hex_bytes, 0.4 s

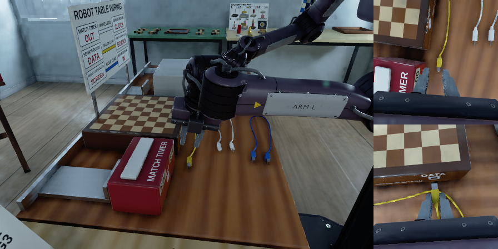R 46 395 783, -50 86 7, 13 0 99, 14. L 7 345 513, -15 95 27, 98 17 -6, 26. Base. Camera 1216, 0 50 87, 100 1 0

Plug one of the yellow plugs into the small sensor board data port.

84980182A800800800FFF800800800800800800C39800800800
